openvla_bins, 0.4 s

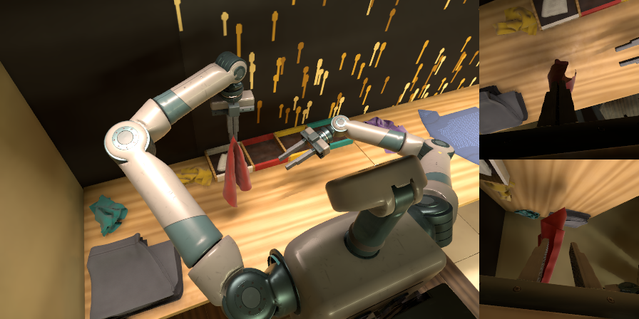R 178 11 1168, -84 55 -3, 45 65 -61, 40. L -22 -75 1006, 1 68 73, 98 -14 12, 2. Base. Camera 1097, -1 -68 -73

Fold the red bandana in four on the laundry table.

128 128 128 128 128 128 79 131 127 128 129 167 170 10 128 128 128
